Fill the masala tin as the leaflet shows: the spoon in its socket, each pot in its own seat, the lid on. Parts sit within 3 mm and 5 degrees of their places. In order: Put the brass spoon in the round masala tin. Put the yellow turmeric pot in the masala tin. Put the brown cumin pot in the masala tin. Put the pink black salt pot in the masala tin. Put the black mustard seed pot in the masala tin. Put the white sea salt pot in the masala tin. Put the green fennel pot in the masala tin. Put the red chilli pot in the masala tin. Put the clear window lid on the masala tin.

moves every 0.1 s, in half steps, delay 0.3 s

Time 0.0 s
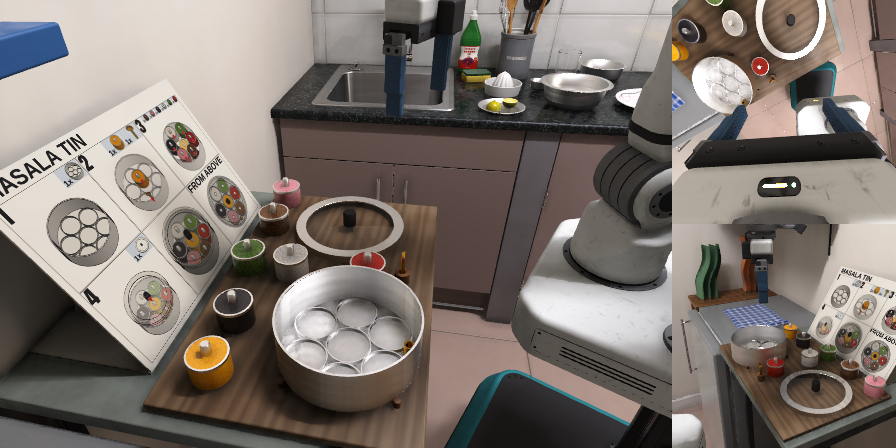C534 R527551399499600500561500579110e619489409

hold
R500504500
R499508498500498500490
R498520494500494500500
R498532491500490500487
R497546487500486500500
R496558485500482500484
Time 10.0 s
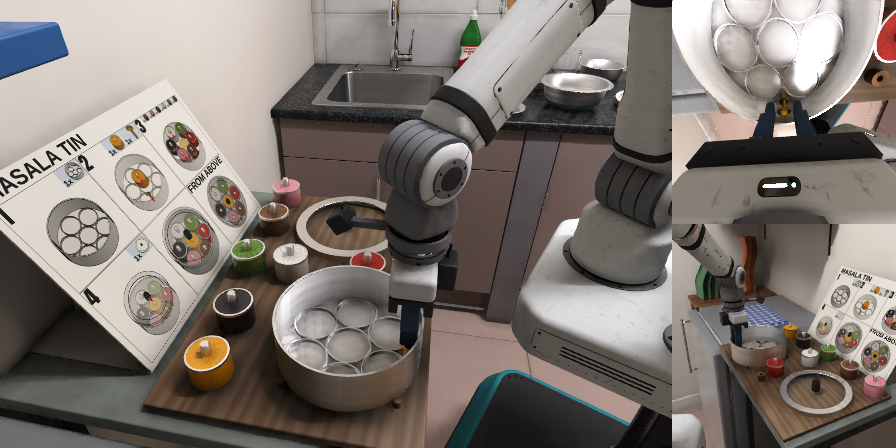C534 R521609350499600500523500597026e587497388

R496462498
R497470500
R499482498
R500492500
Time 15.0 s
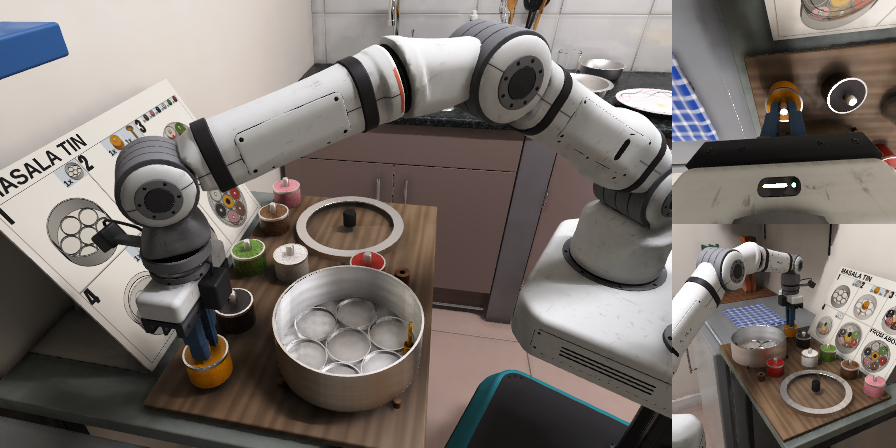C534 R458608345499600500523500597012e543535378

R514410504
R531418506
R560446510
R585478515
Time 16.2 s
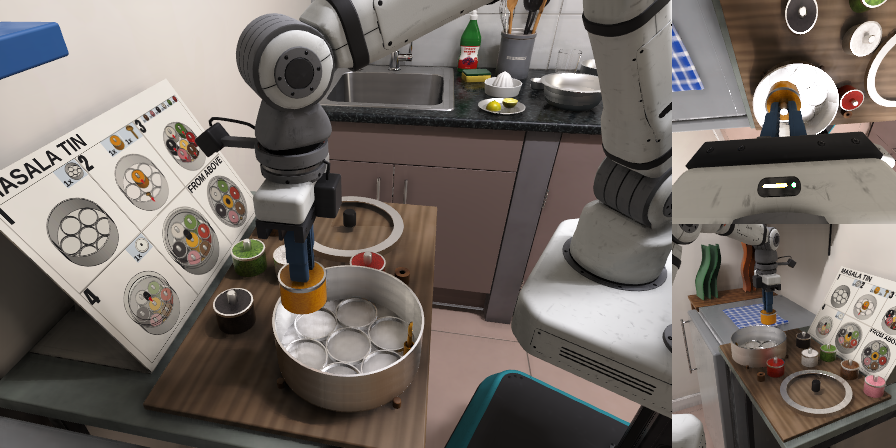C534 R491584352498600500523501597012e572505387

R505546503
R500544500
R500540500
R500540497
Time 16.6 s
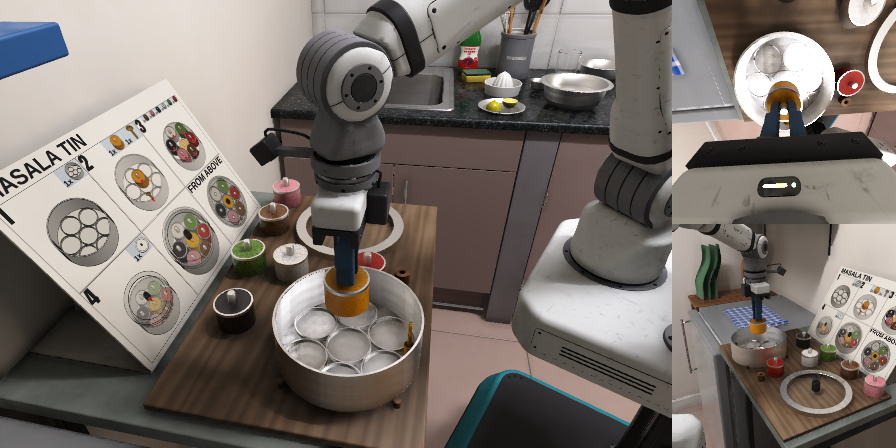C534 R502590354499600500523500597012e582499390

R502540499
R501538502
R501530502
R501524502
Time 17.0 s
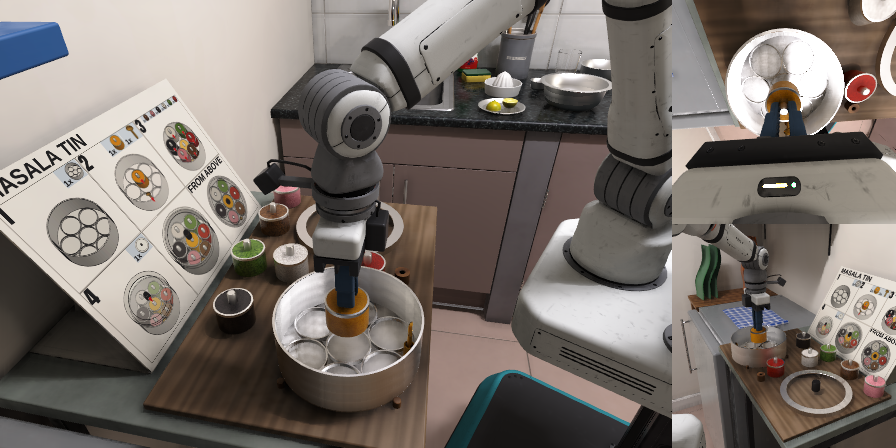C534 R502598354499600500523500597012e579501389

R500518500
R500514500
R500508500
hold
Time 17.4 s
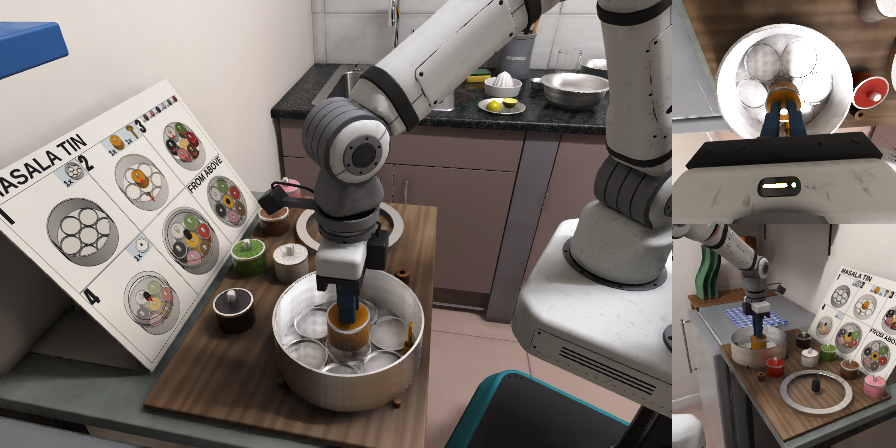C534 R502604354499600500523500597012e577502388

hold
R500504503
R500510503
R500512503
R500512500
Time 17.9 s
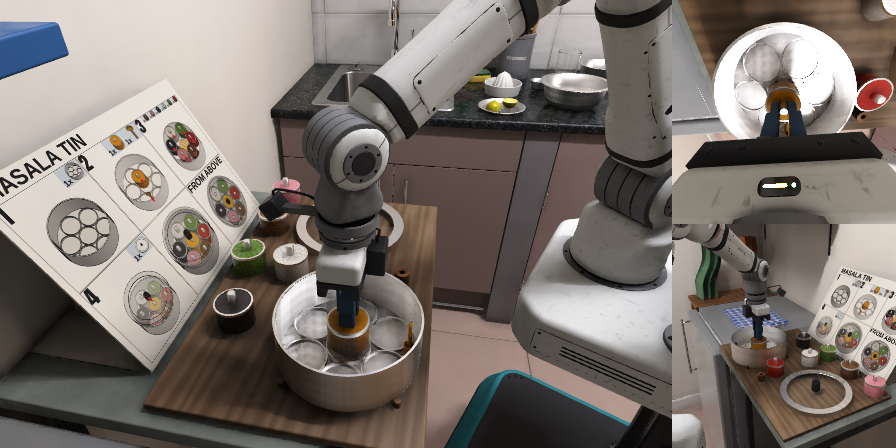C534 R502606354499600500523500597012e576502388

R500510500
R500508500
R500504500
R500502500
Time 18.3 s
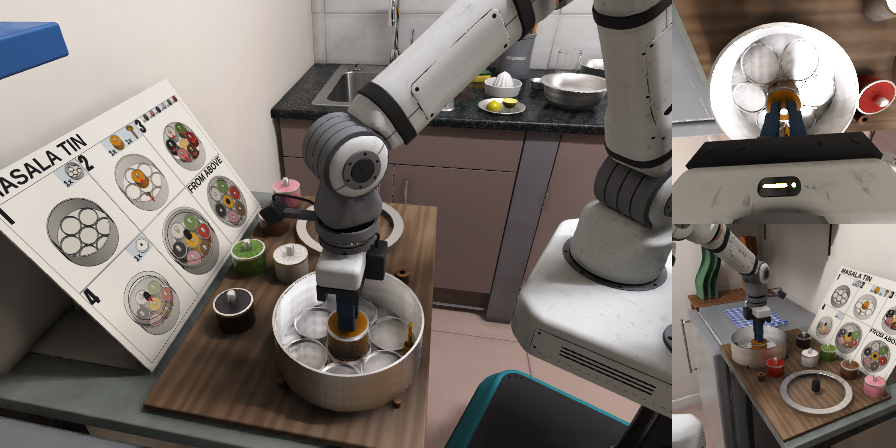C534 R502608354499600500523500597012e575503387

hold
hold
R500502500500500500516
hold
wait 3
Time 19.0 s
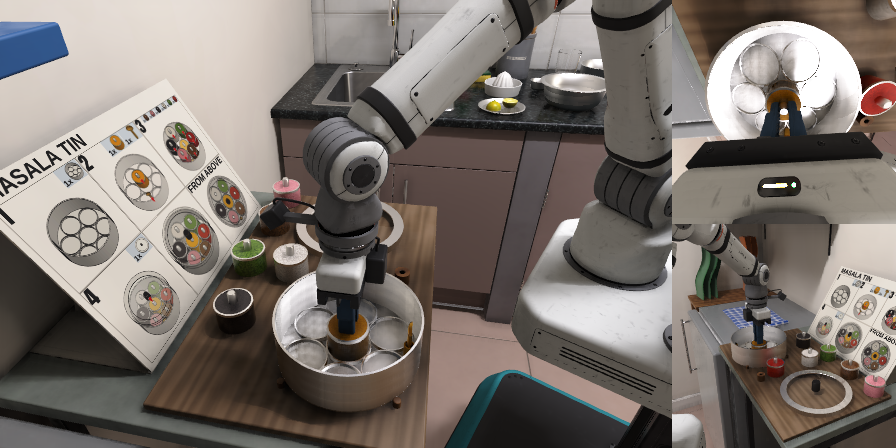C534 R502609354499600500523500597012e575503387

hold
R500496500
R500490500
R500478500
R500464500
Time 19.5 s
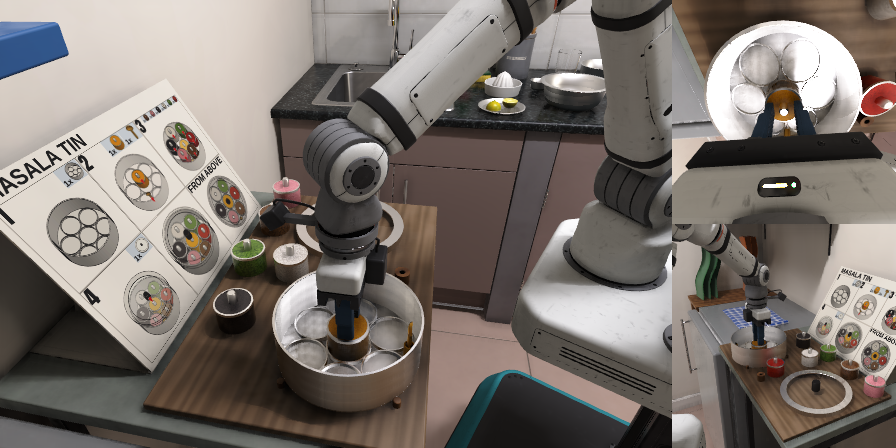C534 R502609354499600500523500597028e575503387

R500460500
R500468500
R500484500
R500494500
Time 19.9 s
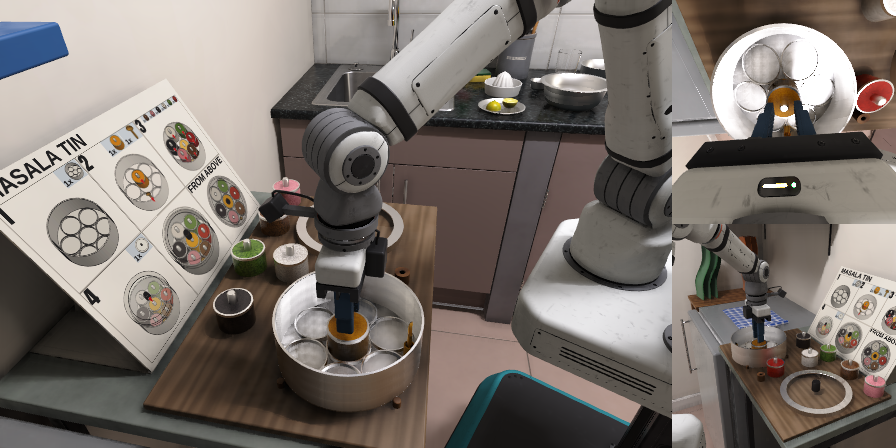C534 R502606354499600500523500597028e576502388

hold
hold
hold
R501492502
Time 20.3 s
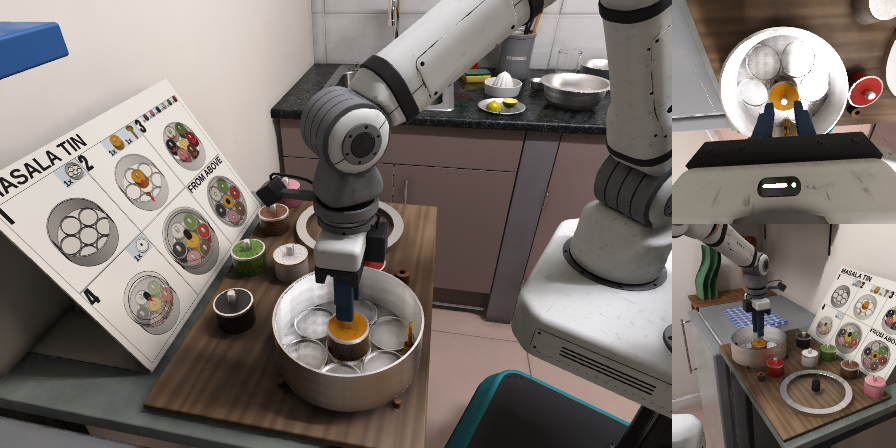C534 R502601354499600500523501597028e578501388

R500482503
R493470514
R487468529
R477476553
R471490574
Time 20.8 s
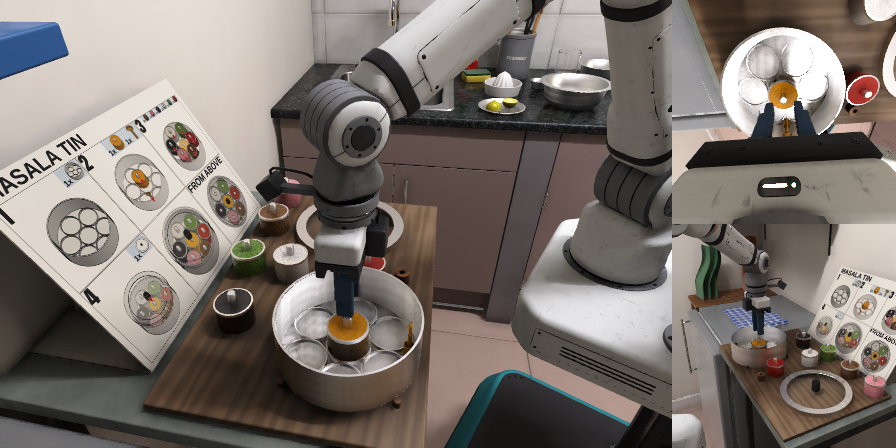C534 R502599355499600500523500597028e578501389

R462498589
R460498593500500500503
R459496594
R459498594
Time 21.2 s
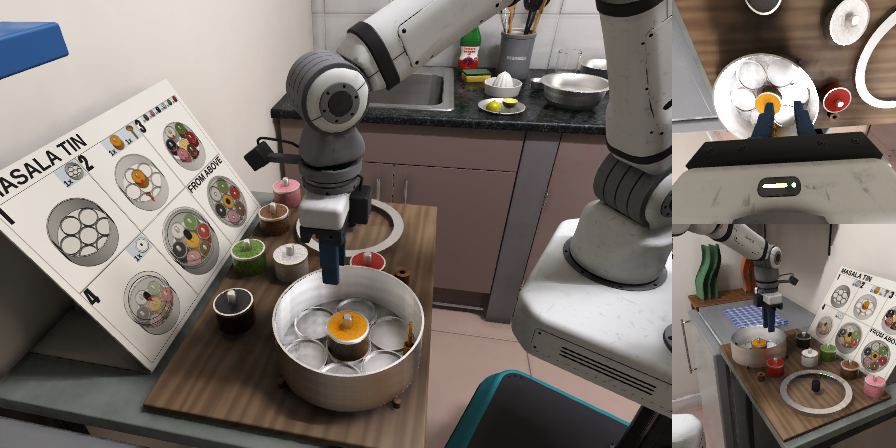C534 R497595366499600500523501597028e578500393

R459498594
R457498593
R459500594
R459502594
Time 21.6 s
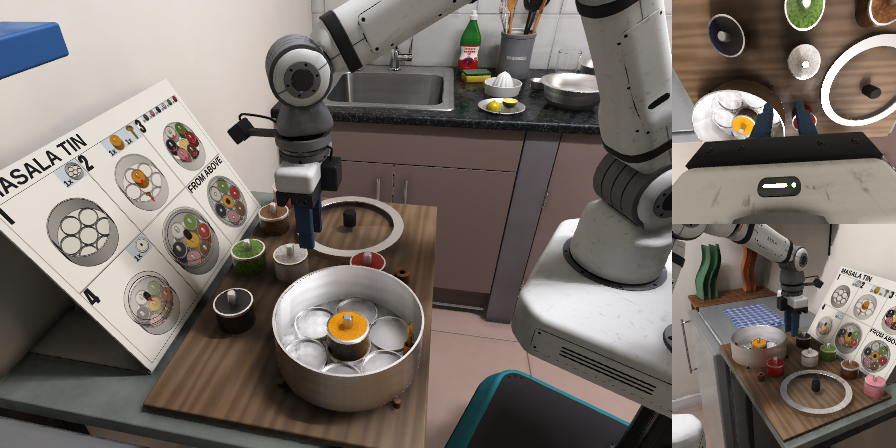C534 R488595385499600499523501597031e574501399

R460502593501500502503
R459502591
R459502591
R461506587
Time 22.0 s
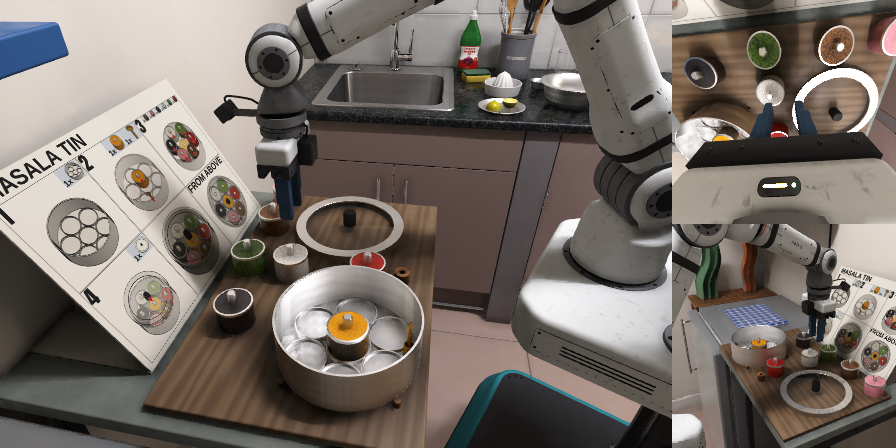C534 R479595403499600499523501597031e568504406

R469524572
R478544552
R486554527
R493550511
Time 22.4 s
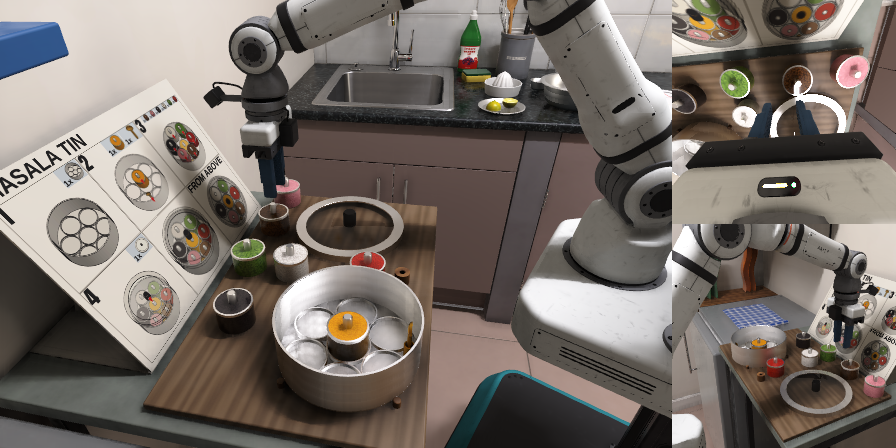C534 R471596421498600499523501597034e561509413

R500538500
R503526500
R501518502
R500514503
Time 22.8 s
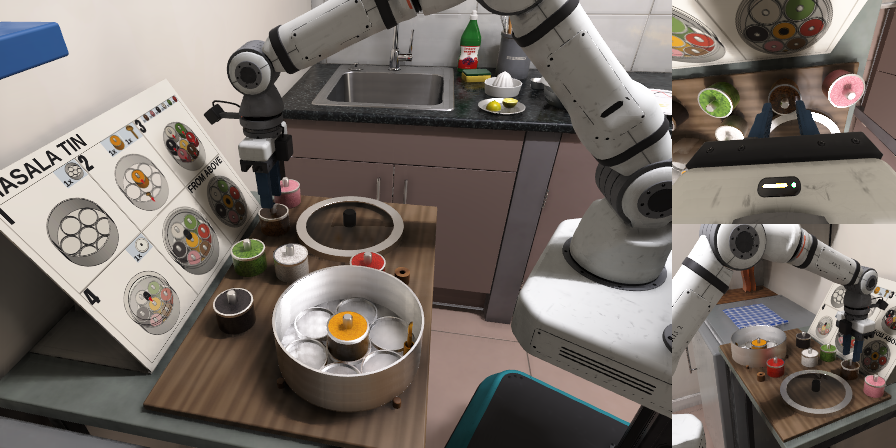C534 R468606426499600500523501597034e556514416

R500510500
hold
hold
R500498500500500500492
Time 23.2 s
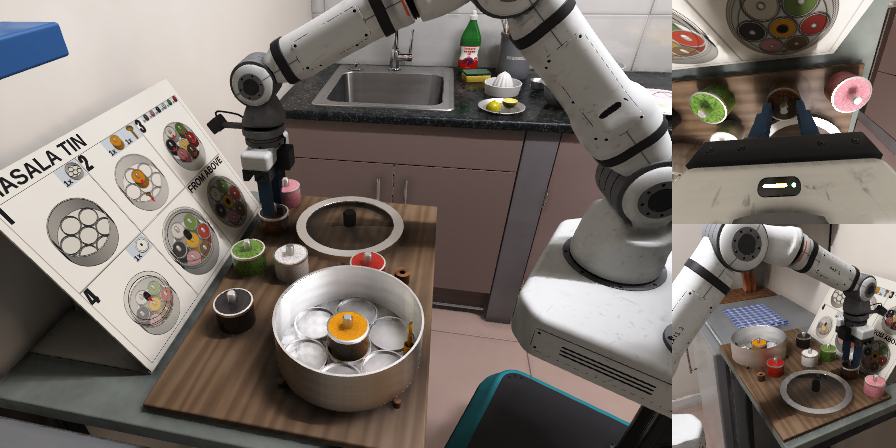C534 R468609427498600500523501597034e555515416

hold
R500498500500500500492
R500500500500500500492
hold
R500500500500500500492
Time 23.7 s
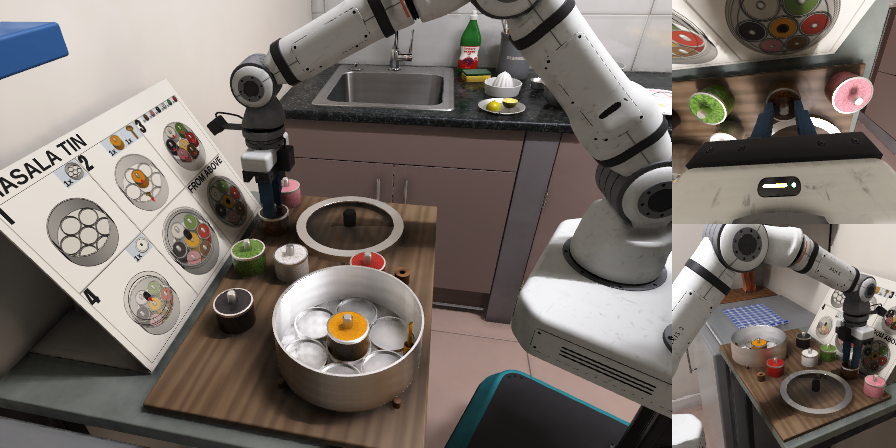C534 R468610427498600500523501597026e555515416

hold
R500500500500500500495
hold
R500500500500500500495
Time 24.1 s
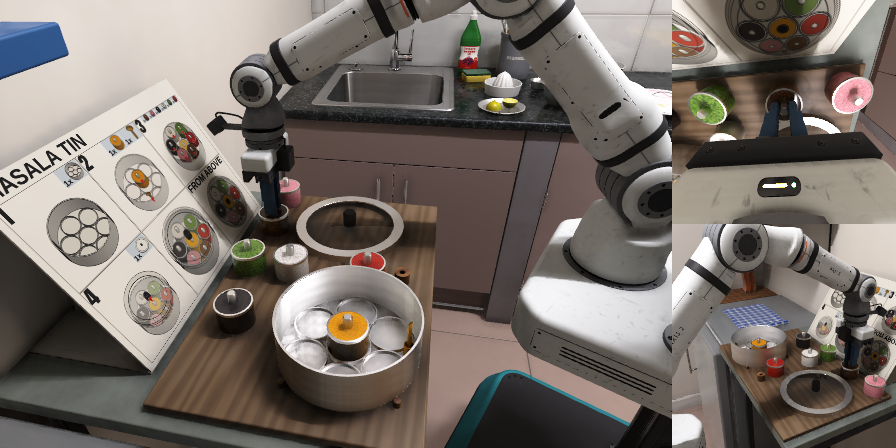C534 R468610427498600500523501597013e555515416

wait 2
R500492500
R500480500
R502460499
R500444497
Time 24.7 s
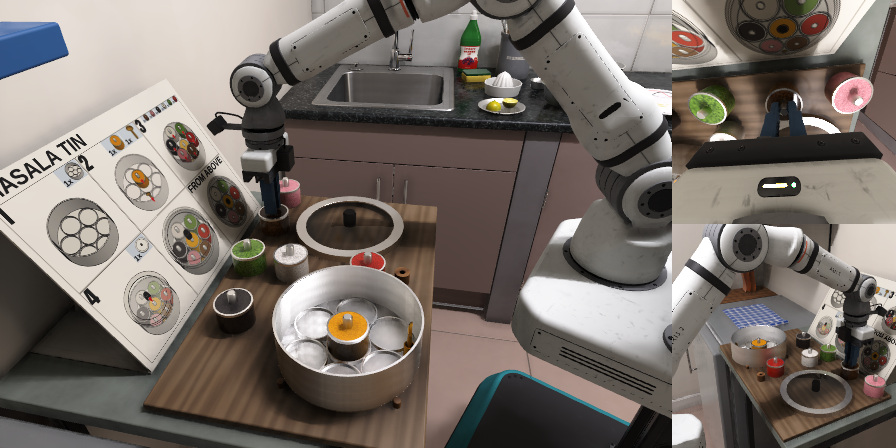C534 R468610427498600500523501597012e555515416

R500422497
R503410495
R514410483
R526424465
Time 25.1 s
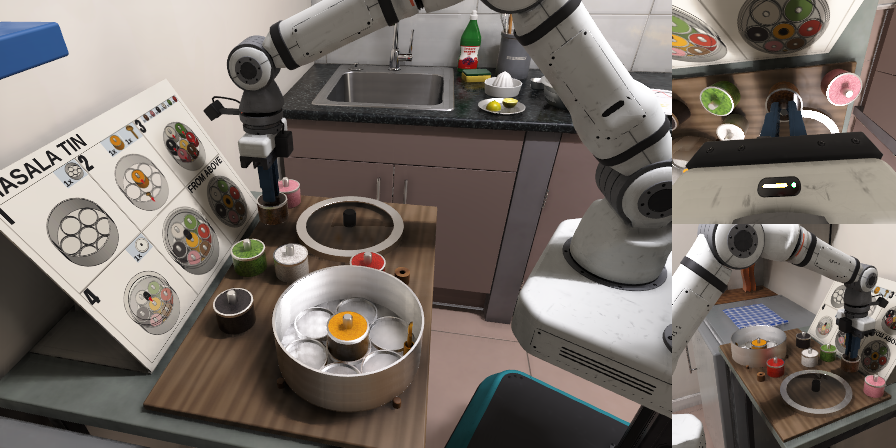C534 R468601426498600500523501597012e557513416

R542456441
R554482424
R559496412
R561498408
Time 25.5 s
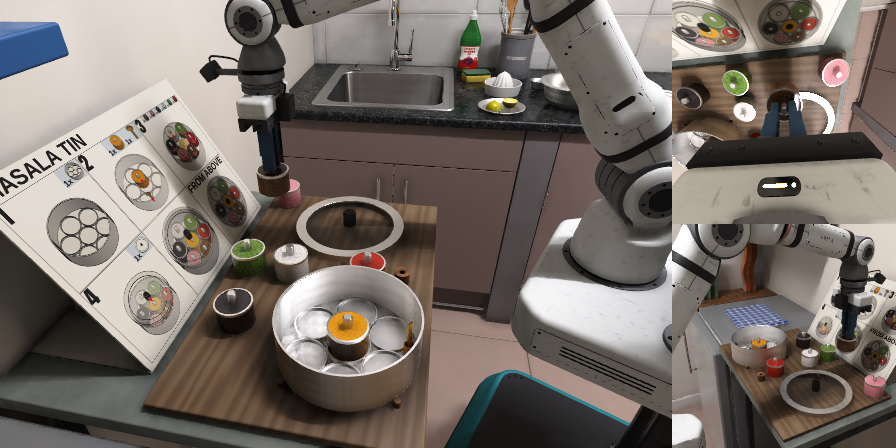C534 R472585422498600500523501597012e562508414

R561498408
R561498410
R560498413
R562500415
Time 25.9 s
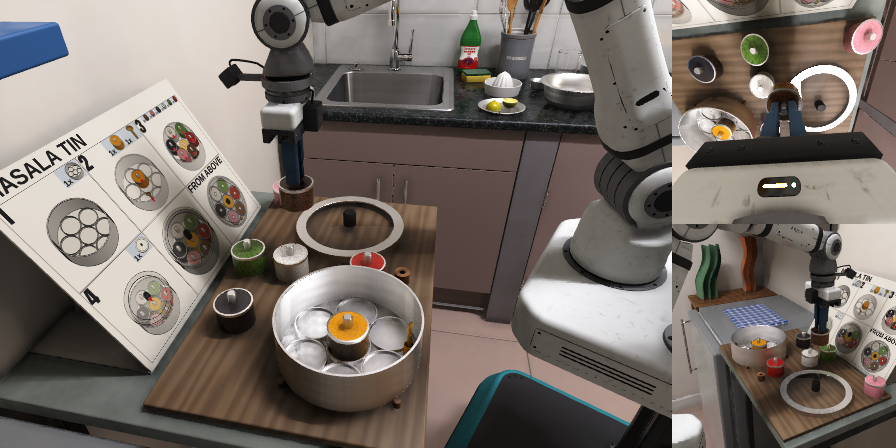C534 R484584404498600500523500597012e573501408

R562500415
R560502416
R558502413
R556502411
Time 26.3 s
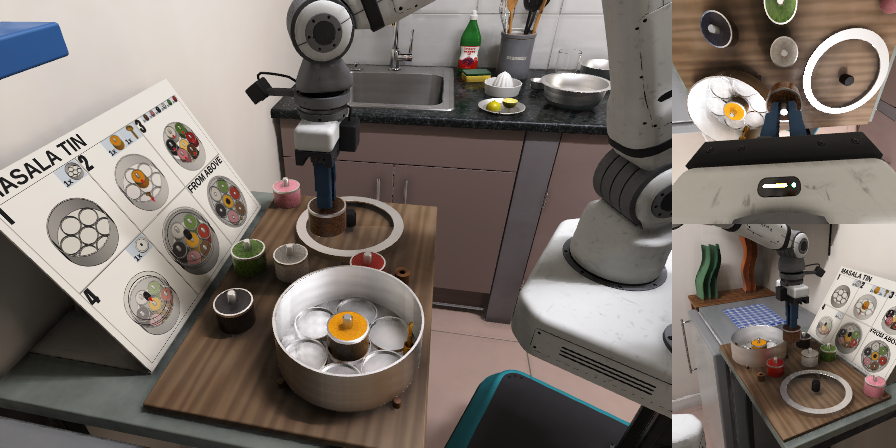C534 R496584387498600500523500597012e583497403

R556502411
R554504418
R541516440
R526532463
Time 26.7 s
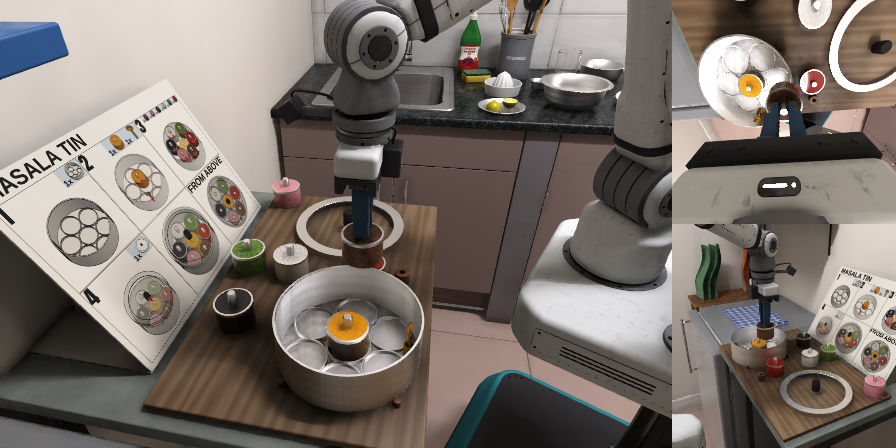C534 R508585370498600500523500597012e591494399

R510544484
R501546494
R499542498
R500540500
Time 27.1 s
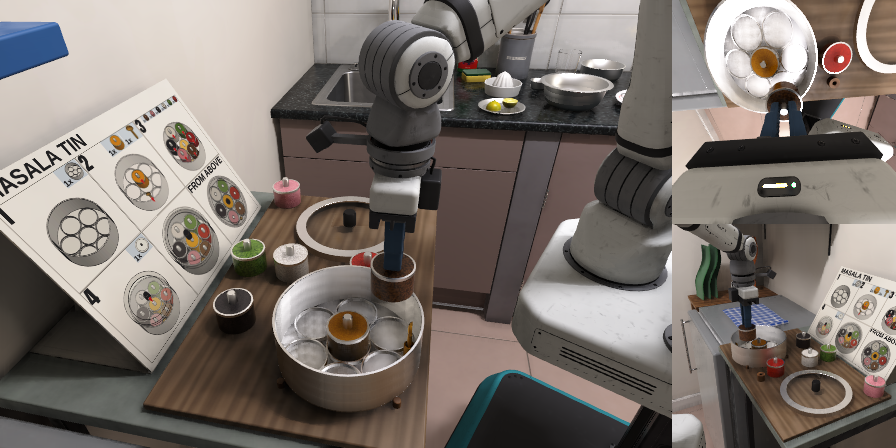C534 R516589359498600500523500597012e594494396

R500538500
R498538501
R498534501
R500526500
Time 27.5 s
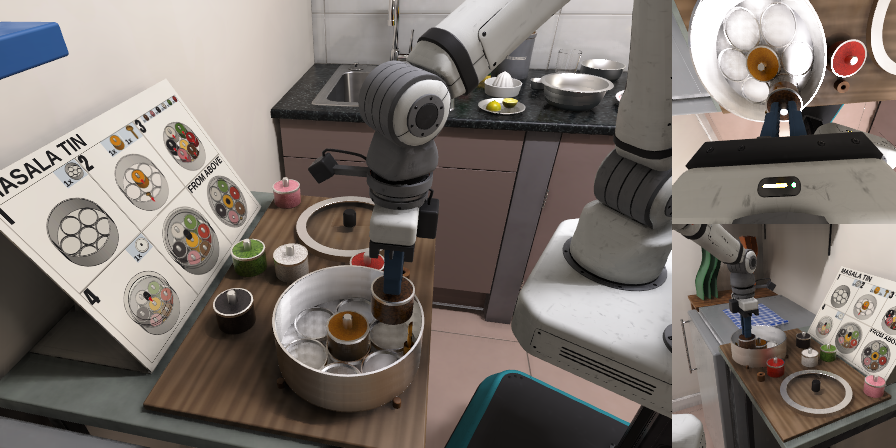C534 R516598359498600500523501597012e591495394

R502518499
R502516499
hold
hold
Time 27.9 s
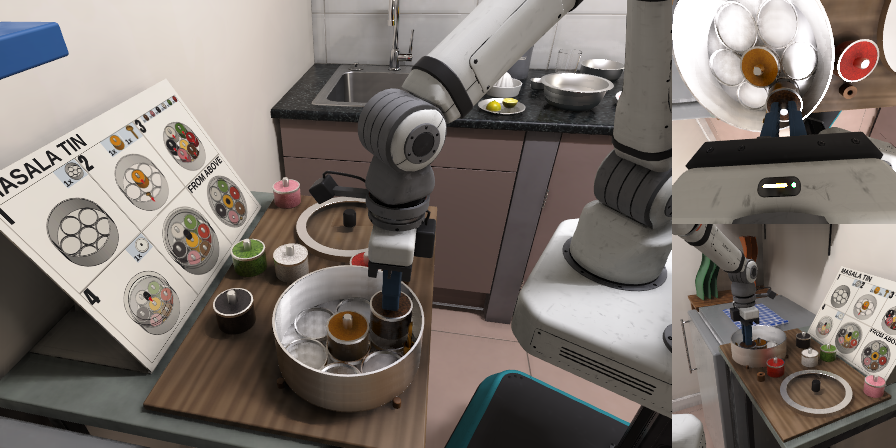C534 R516604359498600500523501597012e588496392

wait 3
R500504503
R500508503
R501510502
R500510500
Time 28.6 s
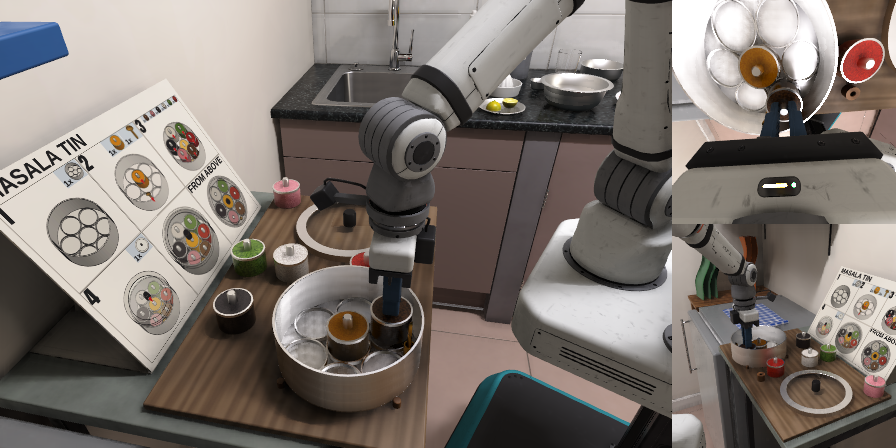C534 R516606359498600500523501597012e587496392

R500510500
R500508500
R500504500
hold
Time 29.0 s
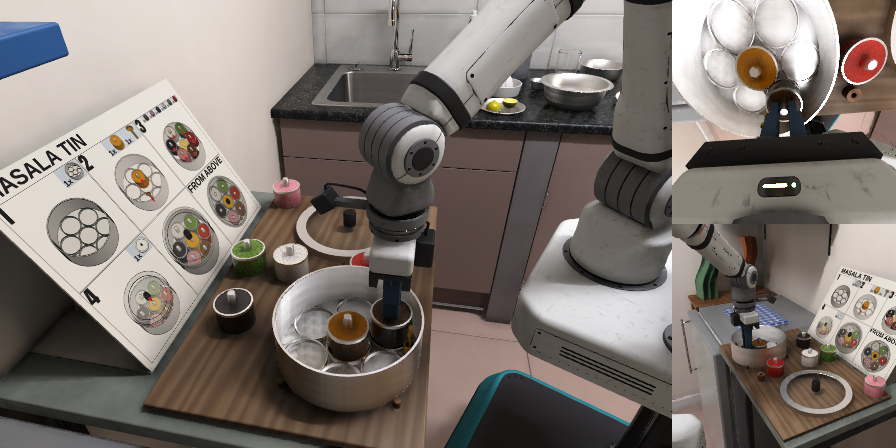C534 R516608359498600500523501597012e586497392

hold
R500502500500500500516
hold
hold
hold
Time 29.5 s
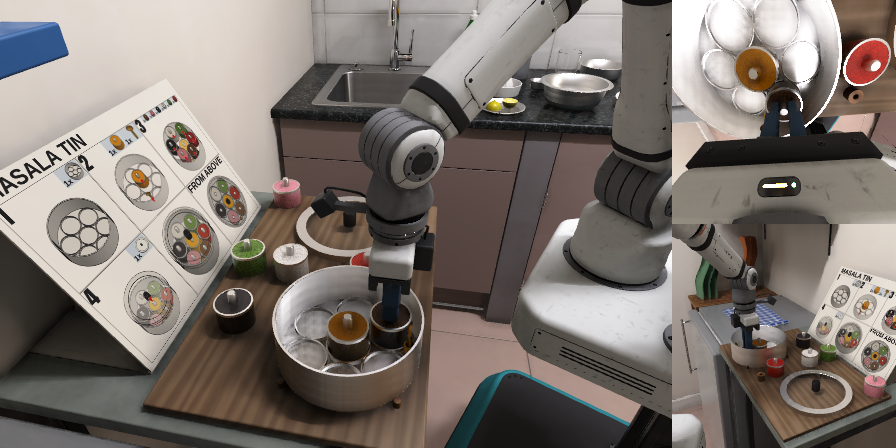C534 R516609359498600500523501597012e586497391

hold
hold
R500496500
R500488500
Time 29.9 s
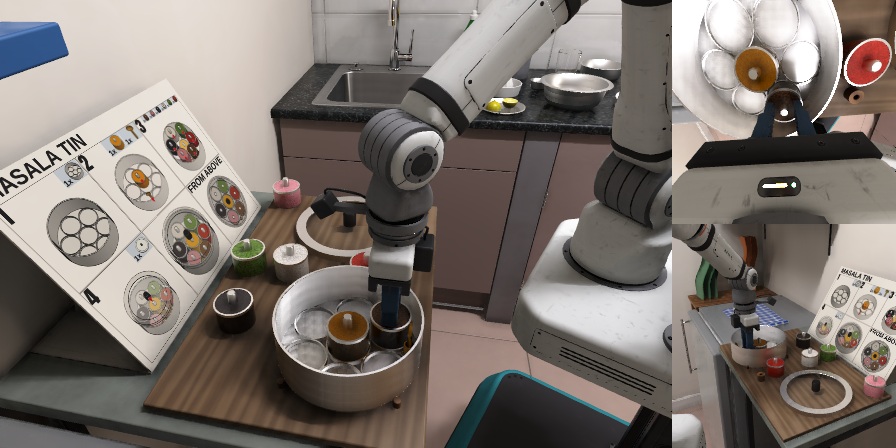C534 R516609359498600500523501597028e586497391

R500478500
R500468500
R499466498
R500472500
R500484500
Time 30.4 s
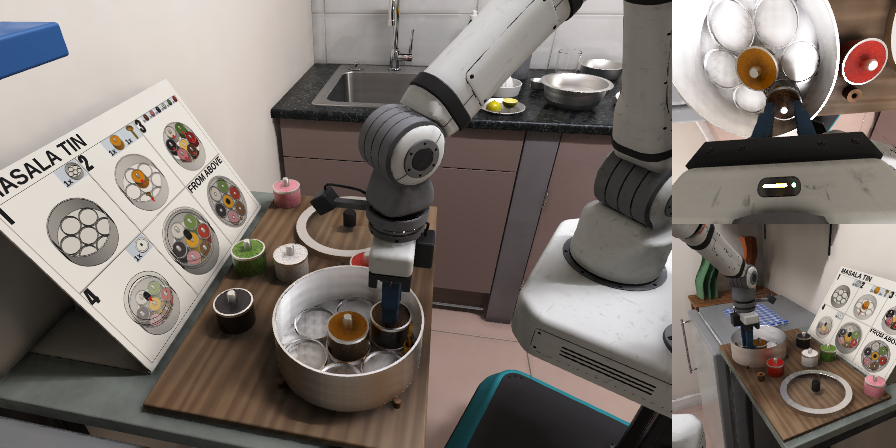C534 R516607359498600500523501597028e587497392

R500492500
hold
hold
hold
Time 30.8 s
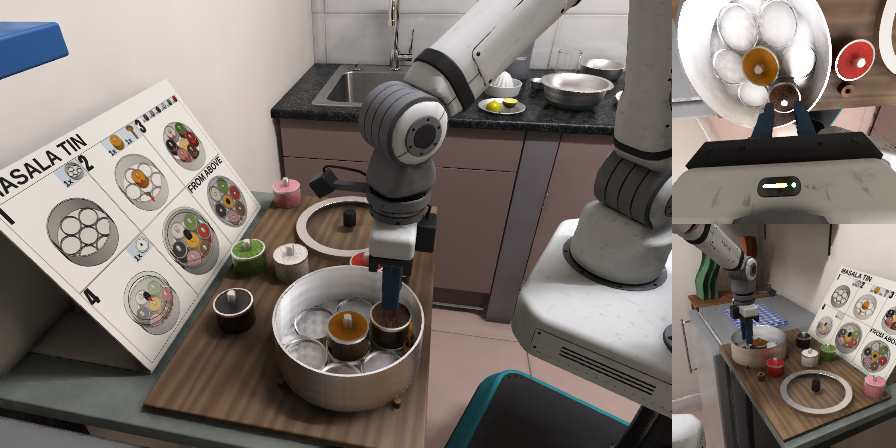C534 R516602359498600500523501597028e589496393

R500492500
R498482504
R494470515
R487468531
R474476556
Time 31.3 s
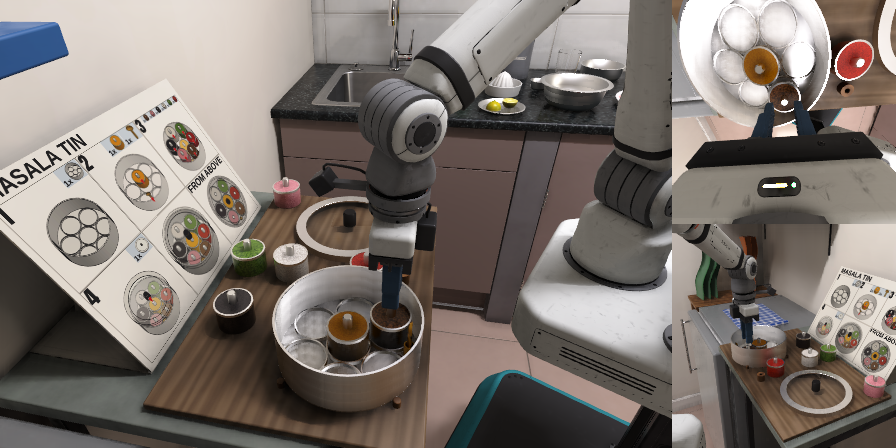C534 R516601359498600500523501597028e589495393

R463488578
R458496590
R459498594500500500503
R459498594
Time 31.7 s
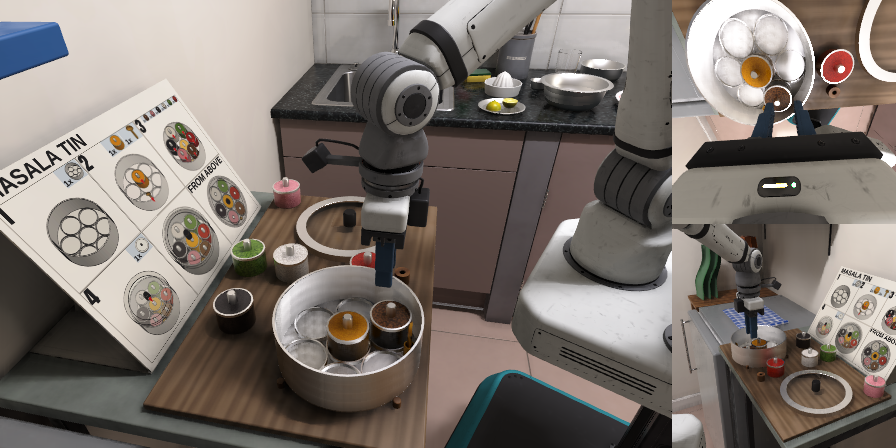C534 R513595365498600500523501597028e590495396

R456500594
R456500594
R460500593
R460498593
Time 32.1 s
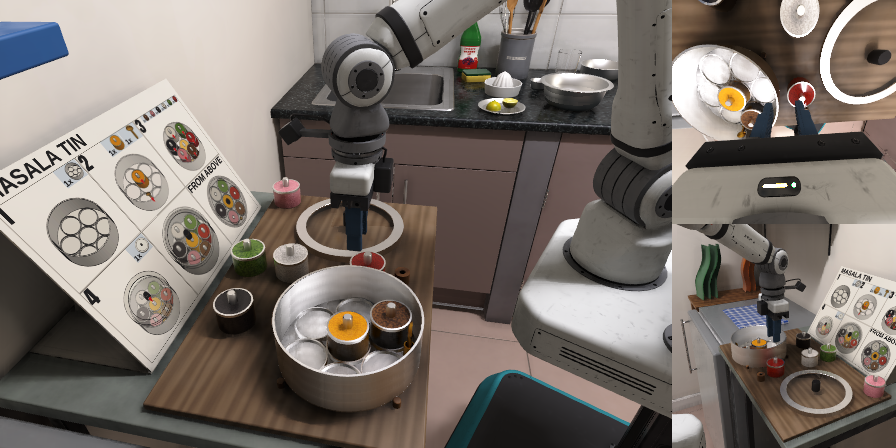C534 R504595383498600499523501597031e587495401

R459500591
R456500594
R456500594
R456502594
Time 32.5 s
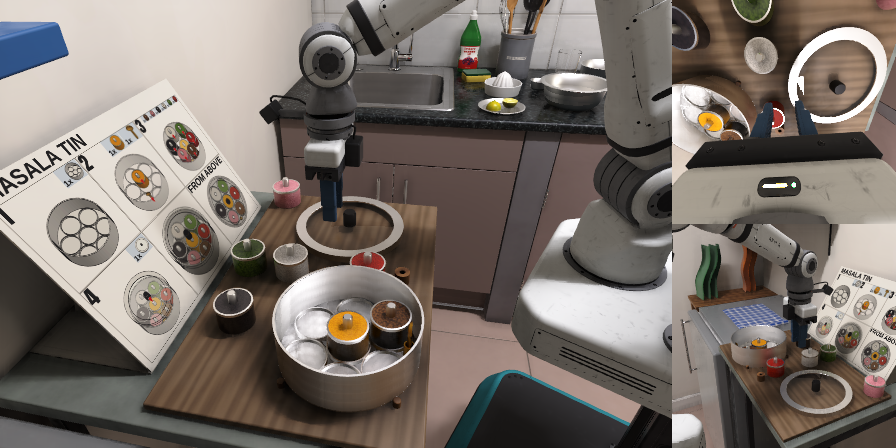C534 R496595401499600499523501597031e581497406

R457502593502500499503
R459502594
R459500594
R459502594501500502500
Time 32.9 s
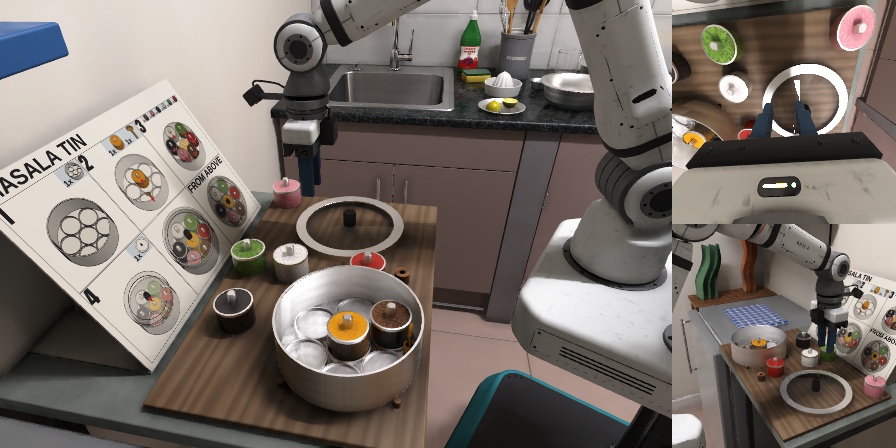C534 R486595420499600499523501597031e573501413

R458508590
R463526575
R475542555
R487550529
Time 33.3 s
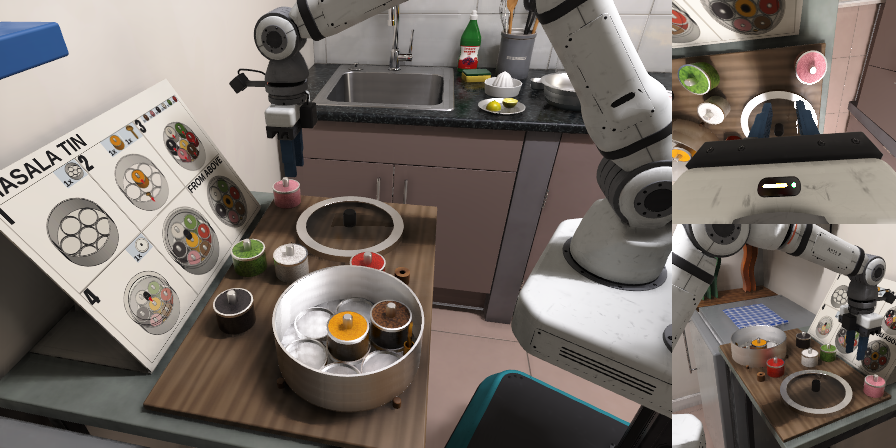C534 R478595439499600499523501597034e565507420

R496550511
R500540500
R502528499
R502518499
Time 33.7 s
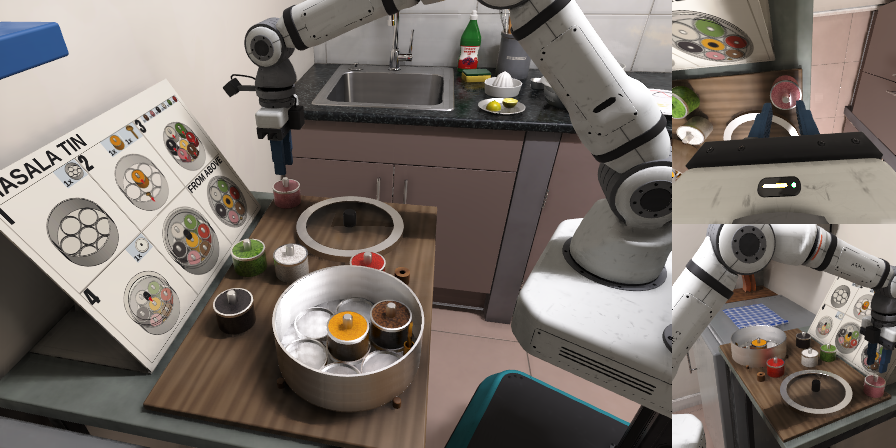C534 R472602451499600499523501597034e558514426

R500516500
R500510500
hold
hold
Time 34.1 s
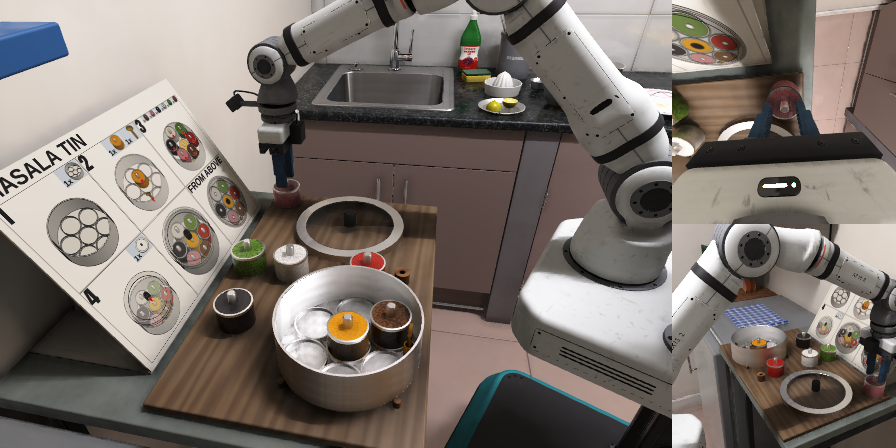C534 R472609451499600500523500597034e556515427

R502498499500500500492
hold
hold
R500500500500500500492
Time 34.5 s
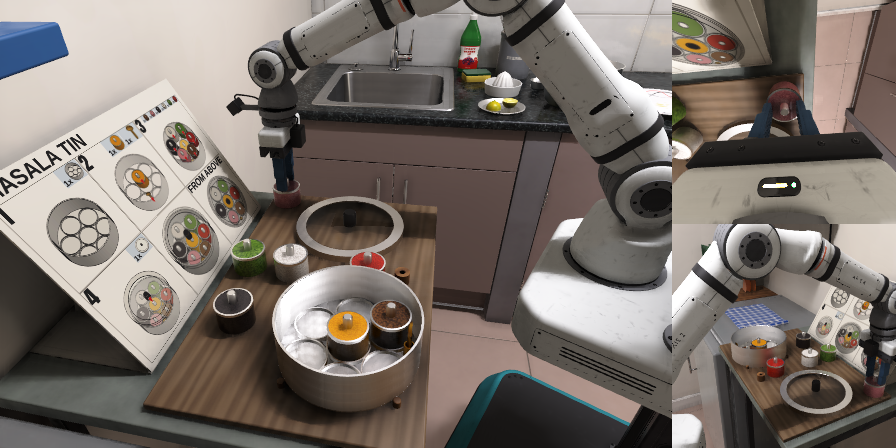C534 R472610451499600500523500597034e556516427

R500500500500500500492
R500500500500500500492
R500498500500500500492
R500498500500500500494
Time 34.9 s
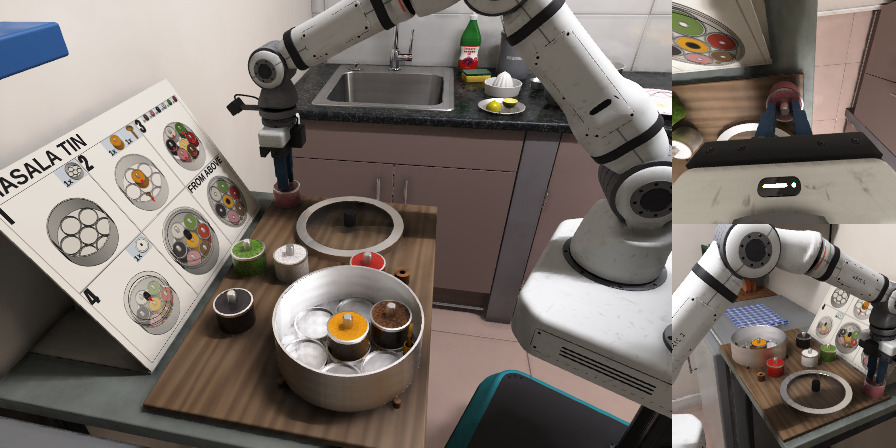C534 R472610451499600500523500597018e556516427

hold
hold
R500500500500500500495
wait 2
R500490500
R500480500
R500460500
